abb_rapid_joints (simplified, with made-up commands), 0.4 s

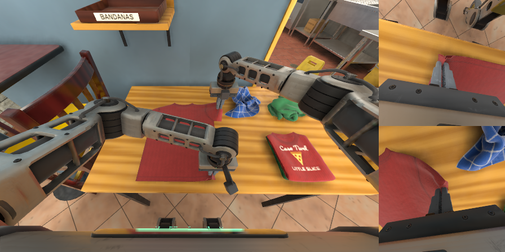R joints 76 20 -85 57 -101 84 -142, 568 -144 94, 0 0 -100, 0 -100 0, 3. L joints 67 -1 -100 100 -115 86 -76, 270 -83 45, 0 0 -100, 0 100 0, 5. Torso joints 450. Base. Head 0 52. Camera 115 0 516, 62 0 -79, 0 -100 0
T_ROB_R: MoveAbsJ [76.4,19.5,-84.5,57.3,-101.4,83.7,-142.3], v10, fine, tool0;
T_ROB_R: g_MoveTo 3.4;
T_ROB_L: MoveAbsJ [66.7,-0.8,-99.5,100.4,-114.5,85.9,-76.0], v10, fine, tool0;
T_ROB_L: g_MoveTo 4.6;
Set_torso [449.8];
Set_base [0.0,0.0,0.0];
Set_head [0.1,51.9];

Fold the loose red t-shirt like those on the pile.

T_ROB_R: MoveAbsJ [77.2,21.0,-84.2,58.6,-101.0,84.8,-142.6], v40, fine, tool0;
T_ROB_R: g_MoveTo 5.4;
T_ROB_L: MoveAbsJ [66.9,-3.0,-99.1,98.2,-114.0,86.2,-76.2], v40, fine, tool0;
T_ROB_L: g_MoveTo 6.1;
